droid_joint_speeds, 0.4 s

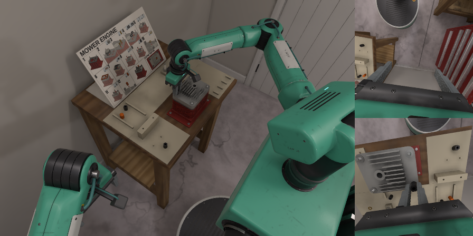R joints 91 51 -88 110 -89 92 -123, 548 -241 159, 0 0 -100, -4 100 0, 16. L joints 109 65 -79 124 -67 108 -116, 420 298 330, 0 0 -100, 0 100 0, 110. Torso joints 648. Base. Camera 181 337 971, 29 -47 -83, -82 -58 4

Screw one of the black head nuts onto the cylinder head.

[0.03, 0.00, -0.01, 0.00, 0.02, 0.01, 2.22, 1.00, 0.05, 0.00, -0.03, -0.01, 0.02, 0.00, 0.00, 0.00, -0.007, 0.000, 0.000, 0.000]
